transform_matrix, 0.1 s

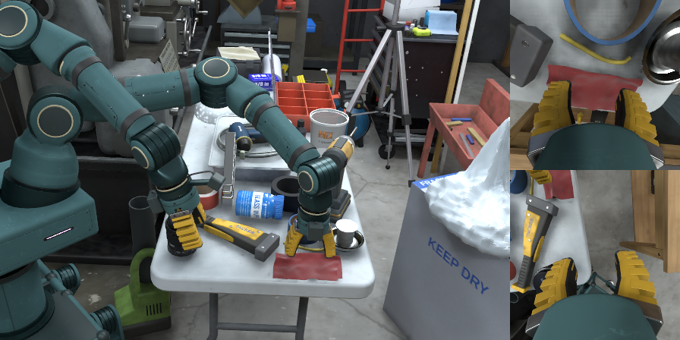R 453 256 156, 24 24 -94, 71 -70 0, 54. L 553 501 37, 0 0 -100, 71 71 0, 60. Camera 1095 -239 772, -60 62 -51, 70 72 4
right matrix: 0.661 0.712 0.239 0.453 0.669 -0.702 0.242 0.256 0.340 0.000 -0.940 0.156; gripper: 0.054
left matrix: -0.709 0.705 0.003 0.553 0.705 0.709 0.002 0.501 -0.001 0.004 -1.000 0.037; gripper: 0.060

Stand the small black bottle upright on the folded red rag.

right gripper: 0.052
left matrix: -0.708 0.706 0.002 0.553 0.706 0.708 0.002 0.502 0.000 0.003 -1.000 0.064; gripper: 0.051
